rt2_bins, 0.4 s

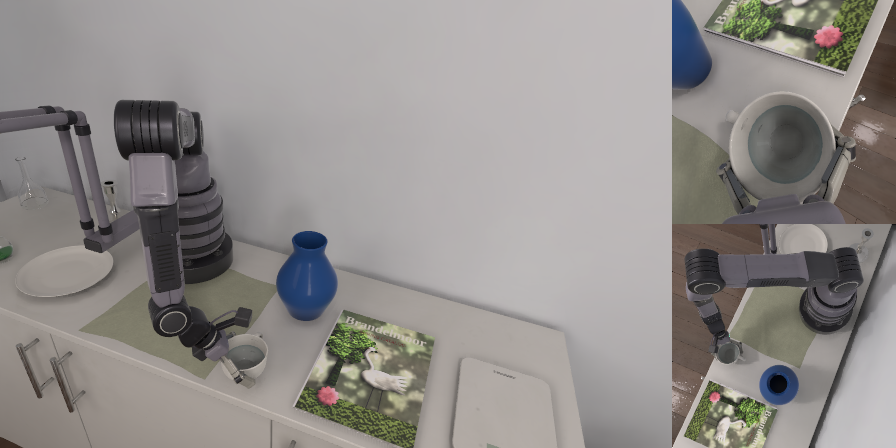R 309 -263 26, 46 38 -80, 63 -77 -1, 81. Camera 597 -736 664, -25 83 -51, 94 33 8

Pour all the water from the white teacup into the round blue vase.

0 128 129 136 128 128 130 56
